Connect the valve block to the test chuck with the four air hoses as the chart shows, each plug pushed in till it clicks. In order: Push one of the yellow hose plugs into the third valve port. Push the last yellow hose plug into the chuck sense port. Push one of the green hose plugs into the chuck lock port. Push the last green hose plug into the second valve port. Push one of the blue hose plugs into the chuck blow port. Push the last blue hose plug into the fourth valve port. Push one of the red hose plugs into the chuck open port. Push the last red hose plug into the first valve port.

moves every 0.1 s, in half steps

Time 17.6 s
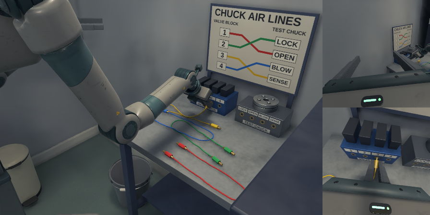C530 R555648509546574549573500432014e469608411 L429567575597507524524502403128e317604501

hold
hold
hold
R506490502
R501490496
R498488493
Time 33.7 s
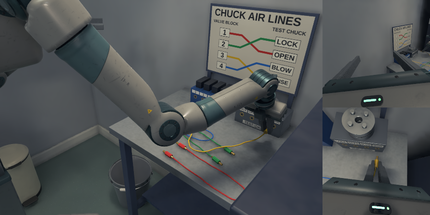C530 R602644450532589533571500430014e503594393 L430567575597507524524502403128e317604501

R527520527
R519508521
hold
hold
hold
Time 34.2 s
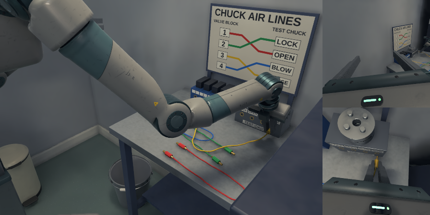C530 R606647454532588534573500432014e506591396 L430567575597507524524502403128e317604501

hold
hold
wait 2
R497498500
hold
hold
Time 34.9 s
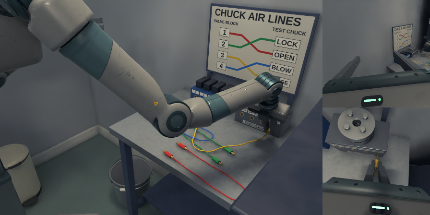C530 R606647454532588534573500431014e506591397 L429567575597507524524502403128e317604501

hold
hold
R500496503
R501494506
R504494508
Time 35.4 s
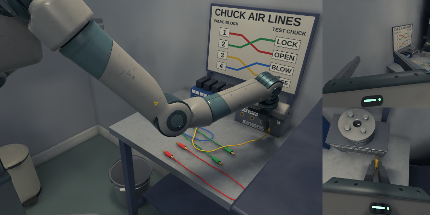C530 R606646455532588534573500431014e506591397 L429567575597507524524502403128e317604501

R504496508
R505498507
R503498505
R503498505
R504498508
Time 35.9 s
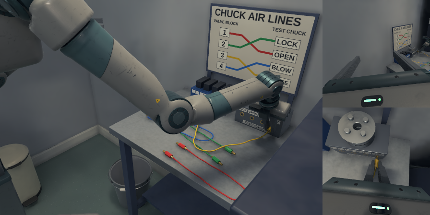C530 R608646457532588534573500431014e508590398 L430567575597507524524502403128e317604501

R508498509
R510496510
R513496513
R513496516
R514496517
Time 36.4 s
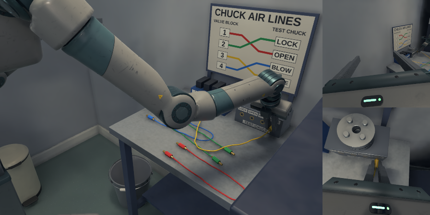C530 R609646458531589534573500432014e510587401 L429567575597507524524502403128e317604501

R516496518
hold
hold
R503496503503500497500
R495496496
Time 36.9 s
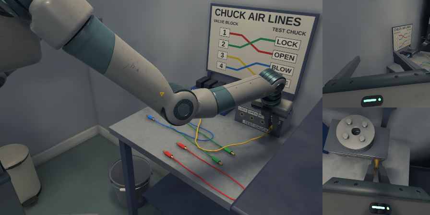C530 R610646459531589533573500432014e511586402 L429567575597507524524502403128e317604501

R494496495
hold
hold
hold
hold
hold
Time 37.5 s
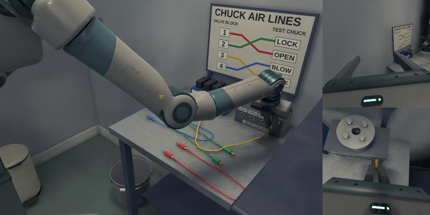C530 R610647459532588534573500431014e510587401 L430567575597507524524502403128e317604501

R497496500
R500496503500500500516
hold
hold
hold
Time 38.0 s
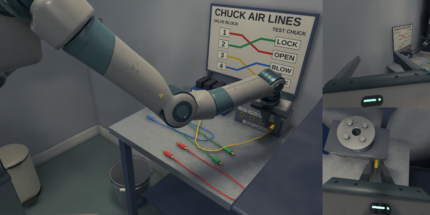C530 R610646459532588534573500431030e510587402 L429567575597507524524502403128e317604501

R498496499
R491478492
R483460486500502500500
R475450480500512500500
R468454476503524500500
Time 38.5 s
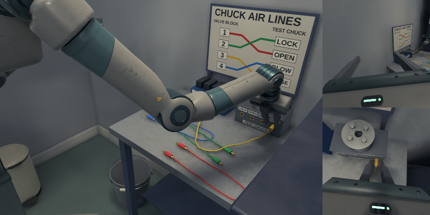C530 R608641457534588533570500429030e508589400 L430567575597507524524502403128e317604501

R459466477503536500500
R458476479503544497500
R455484479503548497500
R457488477503550497500
R454492478503550497500
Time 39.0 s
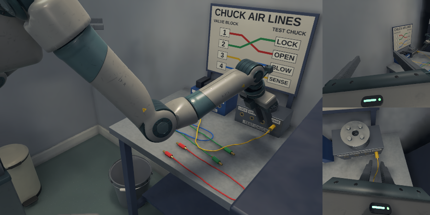C530 R599636453544587522545501411030e497598400 L429567575597507524524502403128e317604501

R454494478501550496500
R452498476500550497500
R454498478500550497500
R454500478500550497500
R452498479498550496500
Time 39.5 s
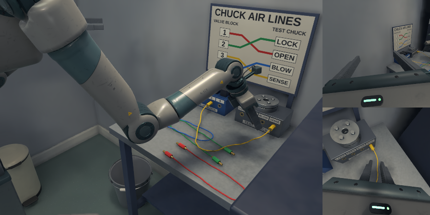C530 R590636449551586506511501401030e484603406 L429567575597507524524502403128e317604501

R452498479499550494500
R452498479498550496500
R454500478498550496500
R454498478498550496500
R455500476498550496500
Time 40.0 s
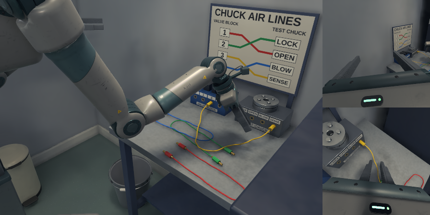C530 R580636444552584487475500403030e474605415 L429567575597507524524502403128e317604501

R455500476498550496500
R453502475498550496500
R455504476498550496500
R455508476497552497500
R457514480497550497500
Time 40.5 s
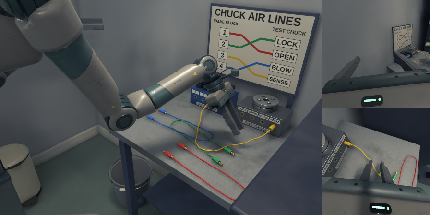C530 R571637440546583468443500418030e467604424 L429567575597507524524502403128e317604501

R460522480497548497500
R462528480497544497500
R468532482498534499500
R473534486498522499500
R482528490
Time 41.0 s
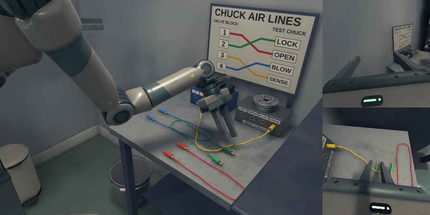C530 R564643437538581456424500435030e464603429 L429567575597507524524502403128e317604501

R488520493
hold
R497504495
hold
hold
hold
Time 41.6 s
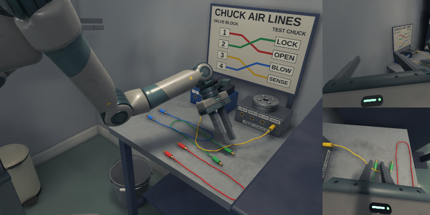C530 R563645436537581455423500436030e462603429 L429567575597507524524502403128e317604501

hold
hold
R501500496
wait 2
R500516497500502500491
R500530497500504500500
R500542497500506500500
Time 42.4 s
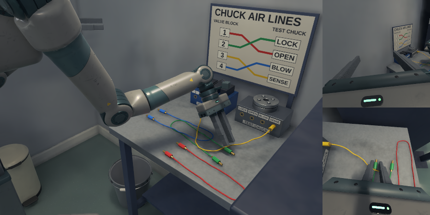C530 R563649436537581455422500437021e463603429 L429567575597507524524502403128e317604501

R500542497
R500536497
R500526497
R500516497
hold
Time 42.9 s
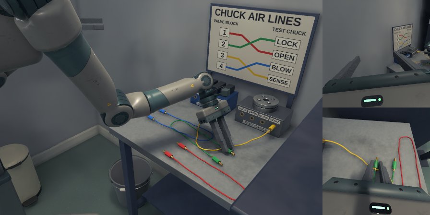C530 R563655436536581454421500438021e463603428 L429567575597507524524502403128e317604501

hold
hold
R500500497502502501479
hold
hold
R500498497500500500500
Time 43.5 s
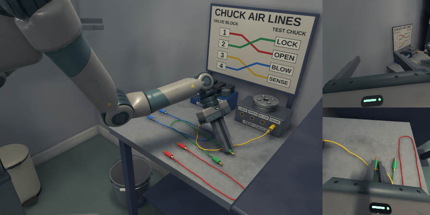C530 R563655436535582454421500439014e463603428 L429567575597507524524502403128e317604501

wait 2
R500478500500498500500
R500460503500492500500
R502446507500482500500
R502446510500468500500
R504448511500460500500
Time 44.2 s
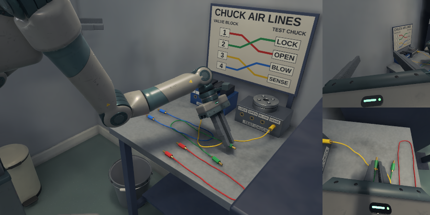C530 R564648437539582458427500432014e462604428 L429567575597507524524502403128e317604501

R504452514500454500500
R508456519500450500500
R511462524501450498500e492518460
R512470530500450500500
R513476534500450500500
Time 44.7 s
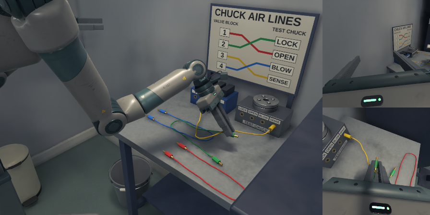C530 R565639442551582473454500411014e458608420 L429567575597507524524502403128e317604501

R513484541500450500500
R514488543501450498500
R513494544501450498500
R514498543502448501500
R513498544502448501500
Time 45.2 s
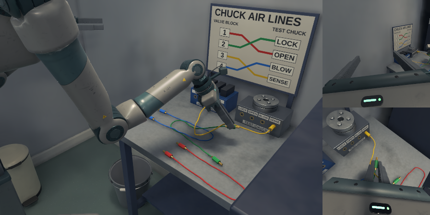C530 R568637451558581493488500401014e460610413 L429567575597507524524502403128e317604501

R513498544502448501500
R513498544501450498500
R514500543501450498500
R514500543500450500500
R514500543502448501500
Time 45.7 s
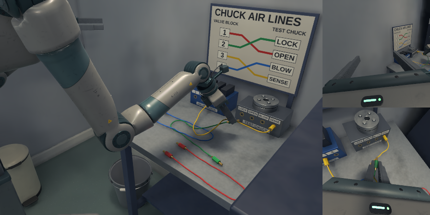C530 R571638460556581513524499403014e466610405 L429567575597507524524502403128e317604501

R516500544502448501500
R517504542502450501500
R517510542502450501500
R517516540502450501500
R518522535503452500500
